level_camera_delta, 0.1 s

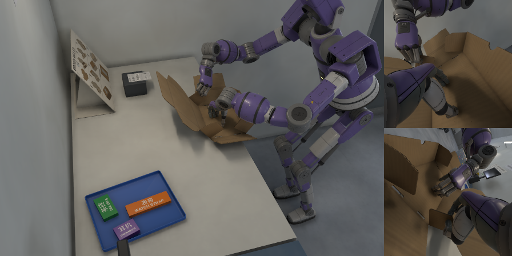R 31 991 1434, -46 88 -10, 20 0 -98, 0, tips 17 37 106, 20 50 108, 6 45 63, -10 43 56. L 124 1046 1312, -1 100 0, 32 0 -95, 63, tips 15 -8 124, 21 -86 125, 5 -86 125, -12 -86 122. Base. Camera 1063, 0 64 77, 100 0 0

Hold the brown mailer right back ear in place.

R522511503498500508500t502510495i502490493m500500500r500500500 L501509495497499498498t500500500i500500500m499503501r500500500 B500500500
